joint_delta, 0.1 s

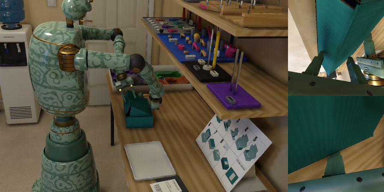R joints 99 9 -146 70 -14 29 174, 533 -36 811, 2 53 -85, 2 85 53, 0. L joints 93 25 -120 120 44 -45 35, 396 -20 880, 28 -55 -78, 92 -7 38, 54. Torso joints 333. Base. Camera 117 -1636 1689, 20 88 -43, 98 -20 4

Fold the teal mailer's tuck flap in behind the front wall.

R499499500499499504499500 L459508516511425444527499 B500500500
